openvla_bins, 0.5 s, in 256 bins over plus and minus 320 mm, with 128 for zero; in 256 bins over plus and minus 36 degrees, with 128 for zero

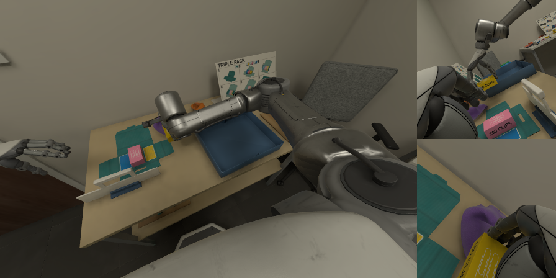R -178 -38 636, 0 63 77, -45 -69 57, 88, tips 10 0 134, 26 104 136, 7 104 136, -11 104 132. L -549 88 489, 51 49 71, -77 62 13, 104, tips 9 10 133, 25 -112 135, 6 -112 136, -11 -113 131. Base. Camera 588, 0 -63 -78

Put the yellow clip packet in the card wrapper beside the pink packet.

87 150 131 129 127 127 181 128 128 128 128 128 128 128 128 128 128 127 128 128 128 128 128 128 128 255 128 128 128 128 128 128 128 128 128 128 128 128 128 128 128
